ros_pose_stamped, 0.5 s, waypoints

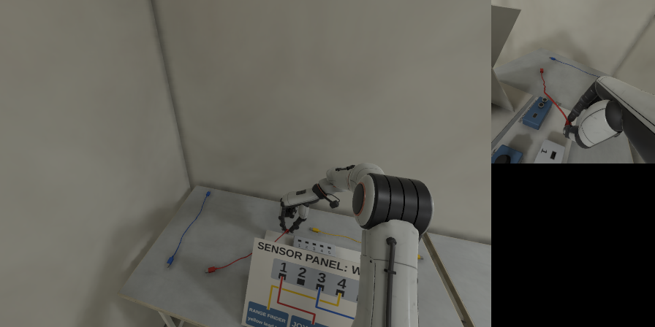R 599 133 96, -29 9 -95, 8 99 7, 2, tips 21 49 177, 23 81 178, 9 64 89, -14 61 79, -31 60 72. Base. Camera 27 177 815, 79 19 -58, 24 -97 0
pose: {position: {x: 0.5993, y: 0.1333, z: 0.0957}, orientation: {x: -0.032, y: -0.988, z: -0.042, w: 0.147}}
gripper: {position: 0.0019}
thumb: {thumb_x: 0.0210, thumb_y: 0.0492, thumb_z: 0.1766}
index: {index_x: 0.0226, index_y: 0.0807, index_z: 0.1784}
middle: {middle_x: 0.0093, middle_y: 0.0641, middle_z: 0.0891}
ring: {ring_x: -0.0142, ring_y: 0.0607, ring_z: 0.0794}
little: {little_x: -0.0312, little_y: 0.0595, little_z: 0.0720}
base: {forward: 0.0000, left: 0.0000, turn_left: 0.000}

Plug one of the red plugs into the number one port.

pose: {position: {x: 0.5948, y: 0.0843, z: 0.0906}, orientation: {x: -0.026, y: -0.950, z: 0.011, w: 0.312}}
gripper: {position: 0.0004}
thumb: {thumb_x: 0.0232, thumb_y: 0.0640, thumb_z: 0.1725}
index: {index_x: 0.0249, index_y: 0.0659, index_z: 0.1734}
middle: {middle_x: 0.0093, middle_y: 0.0642, middle_z: 0.0891}
ring: {ring_x: -0.0149, ring_y: 0.0604, ring_z: 0.0796}
little: {little_x: -0.0305, little_y: 0.0595, little_z: 0.0719}
base: {forward: 0.0002, left: 0.0000, turn_left: 0.000}
